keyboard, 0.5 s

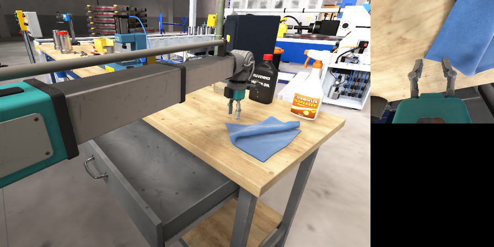R 187 326 732, 0 100 0, 37 0 -93, 36. Camera 1277, 1 45 89, 100 -2 0

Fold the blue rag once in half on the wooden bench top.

> a6 e5
